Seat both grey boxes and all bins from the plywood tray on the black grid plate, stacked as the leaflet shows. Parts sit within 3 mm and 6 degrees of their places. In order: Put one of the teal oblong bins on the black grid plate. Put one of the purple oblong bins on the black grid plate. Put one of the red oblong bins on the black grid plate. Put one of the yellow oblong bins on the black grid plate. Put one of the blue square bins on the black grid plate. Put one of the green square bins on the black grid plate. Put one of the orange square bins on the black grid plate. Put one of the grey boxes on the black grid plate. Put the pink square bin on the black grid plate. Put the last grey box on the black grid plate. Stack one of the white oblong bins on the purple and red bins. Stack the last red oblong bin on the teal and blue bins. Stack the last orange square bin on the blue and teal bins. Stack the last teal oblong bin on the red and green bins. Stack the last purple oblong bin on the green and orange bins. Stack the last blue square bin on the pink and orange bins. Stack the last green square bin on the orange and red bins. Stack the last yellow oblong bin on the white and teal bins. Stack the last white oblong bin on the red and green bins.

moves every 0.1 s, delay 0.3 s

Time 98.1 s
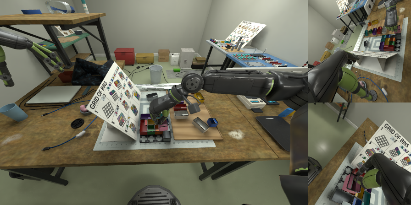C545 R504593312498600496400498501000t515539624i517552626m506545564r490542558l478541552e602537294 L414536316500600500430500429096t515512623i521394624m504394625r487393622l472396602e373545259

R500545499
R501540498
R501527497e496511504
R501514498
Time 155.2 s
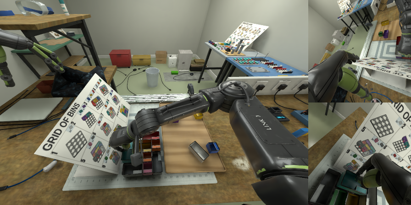C545 R468612291496600500400496506000t515541625i516553626m507544564r490542557l478541552e567553309 L414536316500600500430500429096t515512623i521394624m504394625r487393622l472396602e373545259

R501502499
hold
hold
Rt501506498i501495498
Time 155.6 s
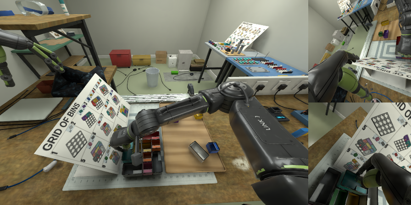C545 R468613291496600500400496506000t515541625i516553626m507544564r490542557l478541552e567554309 L414536316500600500430500429096t515512623i521394624m504394625r487393622l472396602e373545259

R502498499t500502499i500498499e498496500
R502497499t500499500i500501500
R502496499t500497500i500503500
Rt500495500i499505500
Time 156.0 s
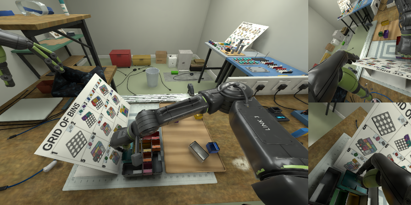C545 R468614291496600500400496506000t515541624i516554626m507544564r490542557l478541552e567555309 L414536316500600500430500429096t515512623i521394624m504394625r487393622l472396602e373545259

R501497499t500493500i499507500m500498503r500499504l500500502
R500493499t500495500i499504500m500498504l500500503
R500489499m500498505l500499503
R501486498m500501506r500500502l501497504
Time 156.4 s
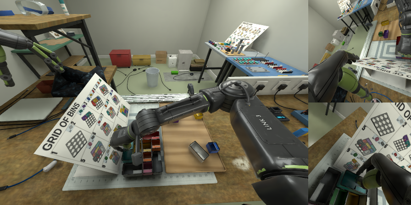C545 R468613291496600500400496506000t515537624i516557626m507544565r490542557l478541552e567553309 L414536316500600500430500429096t515512623i521394624m504394625r487393622l472396602e373545259

R503485499500499500500m500501505r500500502l501498504
R511485505500494500500
R519485511500488500500m500500502r500500502
R526488518500482499500r500500502l500500502
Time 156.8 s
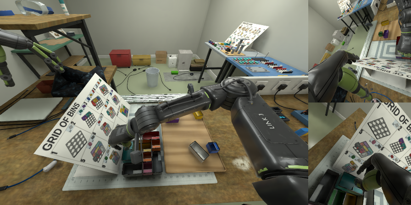C545 R468608291496600500400496505003t515533624i515560626m507543571r490541562l478539556e567551309 L414536316500600500430500429096t515512623i521394624m504394625r487393622l472396602e373545259

R531492524500478499500r500500502e526511494
R535494528500474499500r500500502e523521494 Le500500500
R538496530500471499500e516521495
R538499531500470500500r500499501e508517497
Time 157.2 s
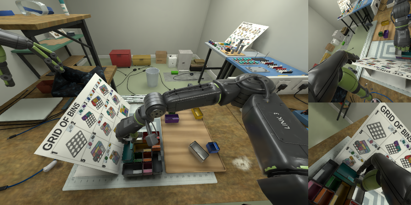C545 R476603297497600500401497485003t515533624i515560626m507543574r490541564l478539559e575547308 L414536316500600500430500429096t515512623i521394624m504394625r487393622l472396602e373545259

R538501531500470500500
R539506531501470499500
R540508532501470499500
R541511531501470498500
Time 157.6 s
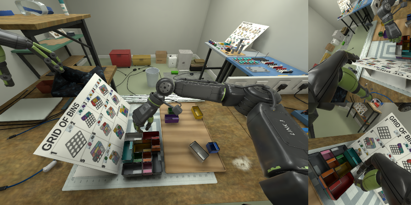C545 R492602310497600498416497446003t515533624i515560626m507543574r490540566l478539560e583554305 L414536316500600500430500429096t515512623i521394624m504394625r487393622l472396602e373544259

R541513530501469498500e484502505
R540515529501469498500e481499506
R538516529502470499500e482498505
R533516526502474499500
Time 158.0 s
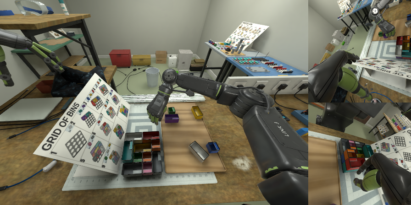C545 R509606324498600499447498415003t515533624i515560626m507543574r490540566l478539560e582558305 L414536316500600500430500429096t515512623i521394624m504394625r487393622l472396602e373544259

R526514521501480498500
R517510513501487498500e485498504
R508504505
hold
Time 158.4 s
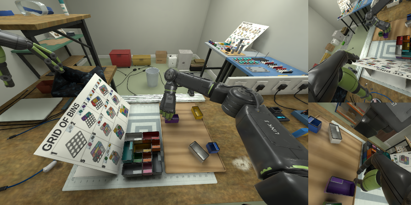C545 R524613336498600499484499401003t515533624i515560626m507543574r490540566l478539560e575559307 L414536316500600500430500429096t515512623i521394624m504394625r487393622l472396602e373545258

hold
R501500498
R500505497
R499510495
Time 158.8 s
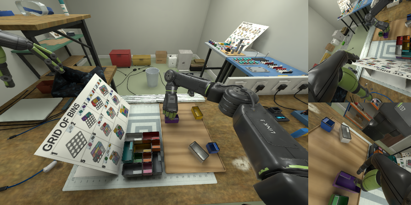C545 R527615338500600500492500400003t515533624i515560626m507543574r490540566l478539560e573559308 L414537316500600500430500429096t515512623i521394624m504394625r487393622l472396602e373545258

R500513496
R501512498
R502511499
R502508499501500500500
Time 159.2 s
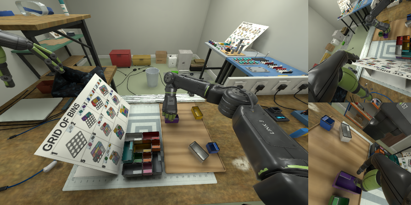C545 R526618337500600500492500400003t515533624i515560626m507543574r490540566l478539560e573560308 L414537316500600500430500429096t515512623i521394624m504394625r487393622l472396602e373545258

R502504499
hold
hold
hold
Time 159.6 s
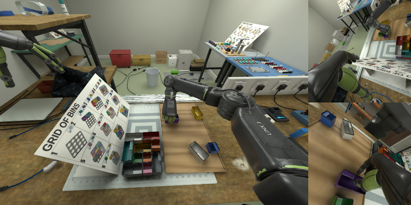C545 R527623337500600500492500400003t515533624i515560626m507543574r490540566l478539560e572563307 L414537316500600500430500429096t515512623i521394624m504394625r487393622l472396602e373545258

Rt500505500i501494500
hold
Rt500505500i501494500
Rt500505500i500494500
R500495497t500505500
R498489494t500501499i500497499
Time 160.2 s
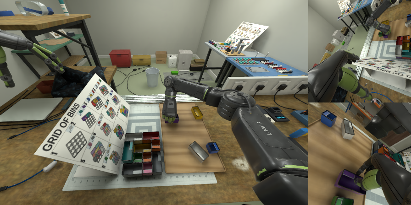C545 R527623337500600501492501400000t515536625i516556626m507543574r490540566l478539560e573563307 L414537316500600500430500429096t515512623i521394624m504394625r487393622l472396602e373545258

R494479489t501505498i501494498m500500499r500500499l501500499
R488470483499500500500t501508496i501493497m500500497r500500497l501500497e504485500
R483465475t501512496i501495498
R478466467499500499500t501512497i501494498m500500497r500500497
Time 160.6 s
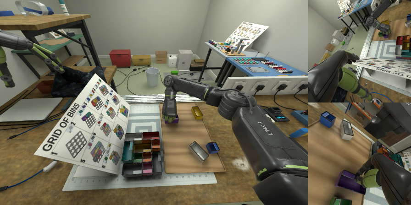C545 R526621336500600501492501400000t515538625i516552626m507543574r490540566l478539560e573562307 L414537316500600500430500429096t515512623i521394624m504394625r487393622l472396602e373545258

R475470461m500500497r500500497l501500497
R475476457499500499500m500500497e497491501
R475481455m500500497r500500497e494491502
R474485453498500500500m500500497r500501497l500501498e491495502
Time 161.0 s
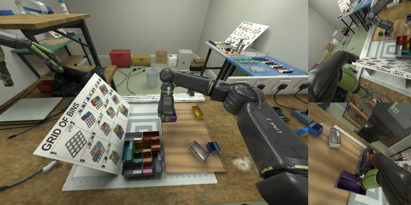C545 R519607326501600500492500400000t515538625i517549625m507543571r490540563l479539557e575555307 L414536316500600500430500429096t515512623i521394624m504394625r487393622l472396602e373544259

R473489453498500500500e485497504
R471493454498500500500
R471498456i501494498m500501498r500501499l500501499
R473502460499500500500
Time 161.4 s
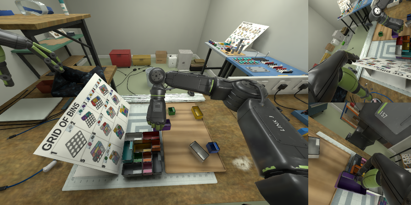C545 R507598308502600499492499400000t515538625i517550625m507543567r490540560l479539554e573552308 L414536316500600500430500429096t515512623i521394624m504394625r487393622l472396602e373545259

R478504466499500500500
R482504473499500500500r500501499e480501502
R487505481499500500500
R493506487
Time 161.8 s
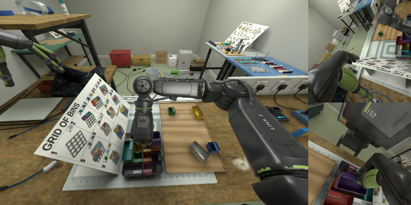C545 R494597289503600498493498400000t515538625i517550625m507544565r490541558l479541553e565552310 L414536316500600500430500429096t515512623i521394624m504394625r487393622l472396602e373545259

R498508493
R500511497
R501514498
R501516499t502512496
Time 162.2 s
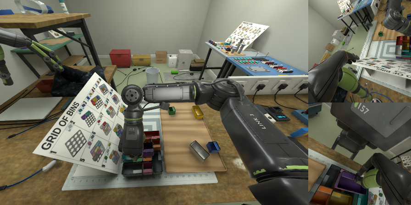C545 R488599281504600496493497400000t515538625i517550625m507544564r490542557l479541552e558552310 L414535316500600500430500429096t515512623i521394624m504394625r487393622l472396602e374544260

R500516499
R500515499
R501511499
R501505500
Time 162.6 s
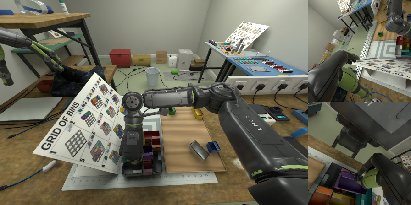C545 R488605280504600496493496400000t515538625i517550625m507544564r490542557l479541552e558556310 L414535316500600500430500429096t515512623i521394624m504394625r487393622l472396602e374544259

R501501500
hold
hold
R500500499503501500500
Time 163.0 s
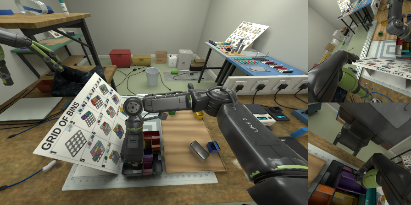C545 R487610280504600496493496400000t515539625i517551625m507544564r490542557l479541552e558559310 L414535316500600500430500429096t515512623i521394624m504394625r487393622l472396602e374544259

R498500500506503500500
R499500500505503500500
R500500499
R501501499
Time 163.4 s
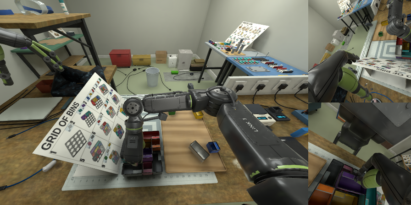C545 R487611281504600499491499400000t515539625i517551625m507544564r490542557l479541552e558559310 L414535316500600500430500429096t515512623i521394624m504394625r487393622l472396602e374544259

R501502499
R501504499
R501505499
hold
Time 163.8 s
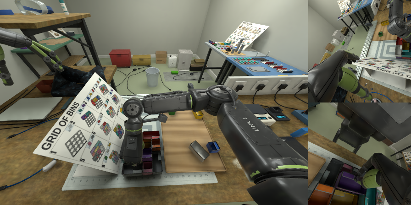C545 R487611281504600502489502401000t515539625i517551625m507544564r490542557l479541552e558558310 L414535316500600500430500429096t515512623i521394624m504394625r487393622l472396602e374544259

R501503499501500500500
hold
R502502500
R502501500
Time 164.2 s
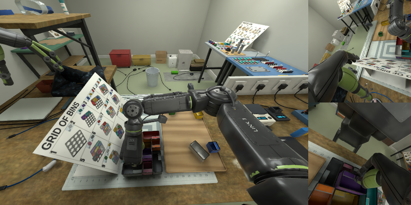C545 R486612281504600502489502401000t515539625i517551625m507544564r490542557l479541552e557559310 L414535316500600500430500429096t515512623i521394624m504394625r487393622l472396602e374544260

R502498500
R501495500
R501495499
hold
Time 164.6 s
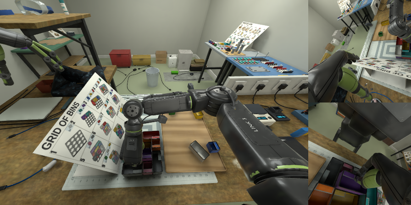C545 R486612281504600503489503401000t515539625i517551625m507544564r490542557l479541552e557559310 L414535316500600500430500429096t515512623i521394624m504394625r487393622l472396602e374544260

R501500499
R501502499
R501503499
R501503499
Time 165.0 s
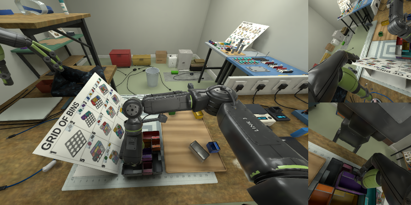C545 R486611281504600503489503401000t515539625i517551625m507544564r490542557l479541552e557558310 L414535316500600500430500429096t515512623i521394624m504394625r487393622l472396602e374544259

R501502499
hold
hold
Rt502508498i501495499
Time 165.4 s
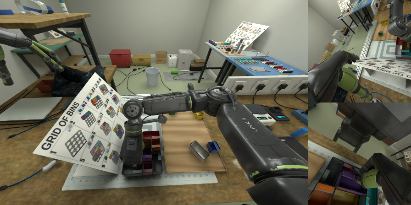C545 R486613281504600503489503401000t515539625i517551625m507544564r490542557l479541552e557559310 L414535316500600500430500429096t515512623i521394624m504394625r487393622l472396602e374544259

R502498499t501503499i500498499
R502497499t500499500i500501500
Rt500496500i500502500
R501498499t500495500i499504501
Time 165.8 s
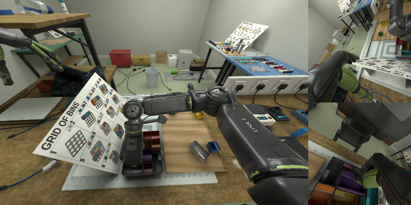C545 R486613281504600503489503401000t515540625i517552626m507544564r490542557l479541552e557559310 L414535316500600500430500429096t515512623i521394624m504394625r487393622l472396602e374544259

R501497500t501492500i499509500m500499504r500500503l500499502
R501493500t500496500i499507500m500500506r500499504
R501490499t500499500i499504499m500499506l500499505
R501487499i500501500m499501504
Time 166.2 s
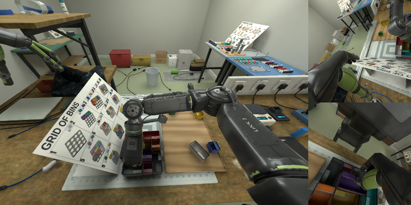C545 R487612281504600503489503401000t515535625i516555626m507544565r490542558l479541552e558559310 L414535316500600500430500429096t515512623i521394624m504394625r487393622l472396602e374544259

R502485500m499500502r500500502l501499504e501489501
R507485500m500500502
R514487499m500500502r500500502
R525489501500499501500m500500502r500500502l500500501
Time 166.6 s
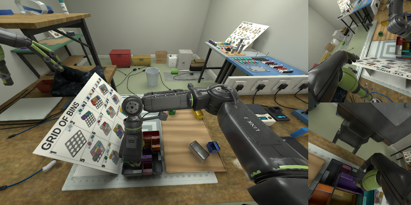C545 R487608281504600503489503401004t515533625i516560626m506544571r490541562l478540557e558557310 L414535316500600500430500429096t515512623i521394624m504394625r487393622l472396602e374544259

R537493504
R547498506499499500500r500500502e543498493
R552501506499499500500
R554503507499499500500r500499501
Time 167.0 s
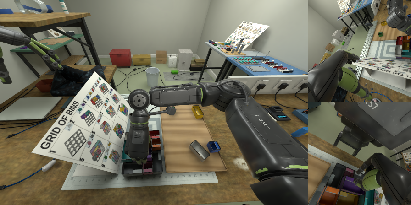C545 R494602282503600503490503401004t515533625i516560626m506544574r490541564l479539559e564553310 L414534316500600500430500429096t515512623i521394624m504394625r487393622l472396602e374543260

R554504508499498501500
R554506508e548502477
R554508507500499500500e545499474
R554509507500498500500
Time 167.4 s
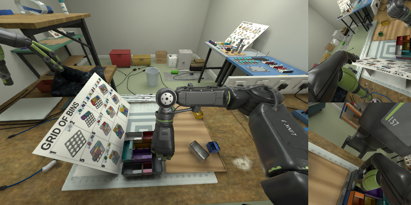C545 R516604285502600502491502400004t515533625i516560626m506544574r490540566l479539559e584554305 L414535316500600500430500429096t515512623i521394624m504394625r487393622l472396602e373544259

R554508507
R555507508
R557508509499499500500
R555508508499498500500e528498467
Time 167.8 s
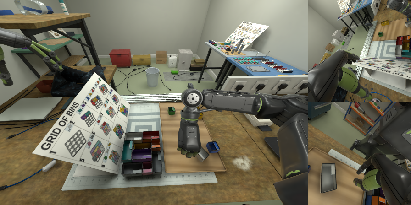C545 R539607288501600501494501400004t515533625i516560626m506544574r490540566l479539559e605555293 L414535316500600500430500429096t515512623i521394624m504394625r487393622l472396602e373544259

R551508507e522496471
R541507506
R531505504500499499500
R517502502
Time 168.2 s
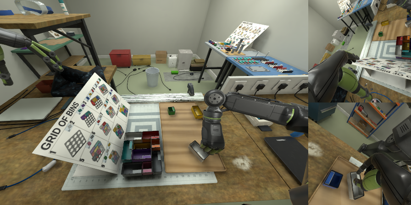C545 R562611292500600500496500400004t515533625i516560626m506544574r490540566l479539559e619556278 L414535316500600500430500429096t515512623i521394624m504394625r487393622l472396602e373544259

hold
hold
hold
R500499499
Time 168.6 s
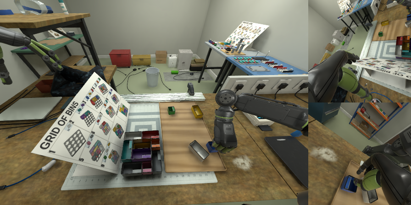C545 R573612293500600500497500400004t515533625i516560626m506544574r490540566l479539559e624555270 L414534316500600500430500429096t515512623i521394624m504394625r487393622l472396602e373544260

hold
hold
R499499500
hold
hold
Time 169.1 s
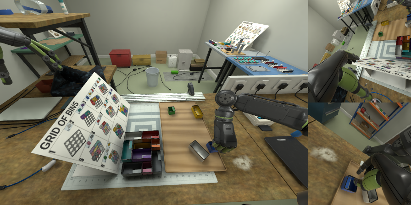C545 R573612293501600500497500400004t515533625i516560626m506544574r490540566l479539559e624555270 L414534316500600500430500429096t515512623i521394624m504394625r487393622l472396602e373544260

hold
R498506497500500501500e499497501 Le498496496
R496512496500501501500
R496514498
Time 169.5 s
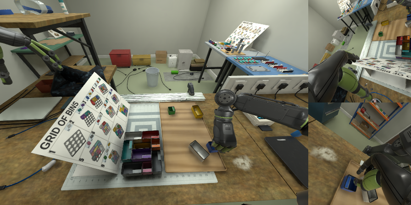C545 R573612293501600500497500400004t515533625i516560626m506544574r490540566l479539559e624555270 L414534316500600500430500429096t515512623i521394624m504394625r487393622l472396602e373544260

R498513499
R499510499
R500508498
R500505498
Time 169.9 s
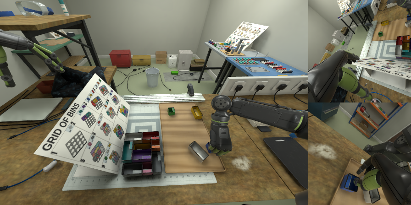C545 R572619293500600500496500400004t515533625i516560626m506544574r490540566l479539559e623557271 L414536316500600500430500429096t515512623i521394624m504394625r487393622l472396602e373545259

hold
hold
hold
Rt500506500i500493500
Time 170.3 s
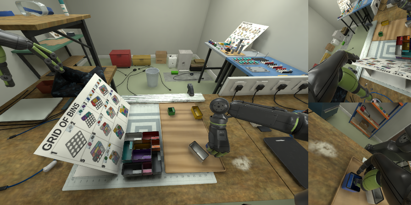C545 R571622293500600500496500400004t515533625i516560626m506544574r490540566l479539559e623558271 L414536316500600500430500429096t515512623i521394624m504394625r487393622l472396602e373545259

hold
Rt500507499i501492499
Rt500506500i501494499
R501495499t501504498i501494498
R500489500t501507497i502491497m500500497r500500498l500500498
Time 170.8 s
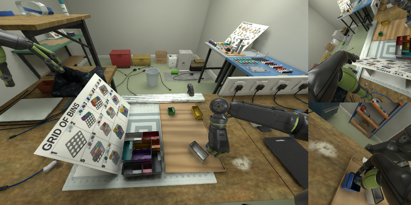C545 R571622293500600500496500400000t515538625i516555626m506544574r490540566l479539559e623558271 L414536316500600500430500429096t515512623i521394624m504394625r487393622l472396602e373545259

R496479499500502500500t501507497r500500497l501500497
R491468496500505500500t500509497m500500497
R481463493500510500500m500500497r500500497l501501497
R468463492500517500500t501508498m500500497r500500497
